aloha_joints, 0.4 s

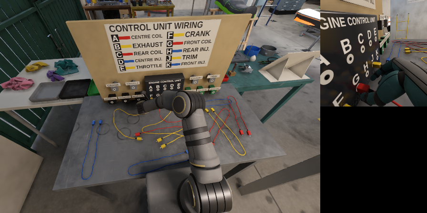R joints 1 55 31 91 76 -69 14, 624 70 76, 77 0 -63, 1 -100 0, 19, tips 12 17 105, 13 61 105, 6 36 62. Torso joints 587. Base. Head -8 49. Camera 18 148 706, 65 -9 -75, -14 -99 0
[0.013, 0.954, 0.547, 1.585, 1.327, -1.209, 0.249, 0.24, 0.012, 0.017, 0.105, 0.013, 0.061, 0.105, 0.006, 0.036, 0.062, 0.587, 0.000, 0.000, 0.000, -0.141, 0.855]

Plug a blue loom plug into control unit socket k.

[0.271, 0.679, 0.541, 2.022, 0.971, -0.926, 0.411, 0.24, 0.012, 0.017, 0.105, 0.012, 0.062, 0.105, 0.005, 0.037, 0.062, 0.587, 0.000, 0.000, 0.000, -0.142, 0.855]
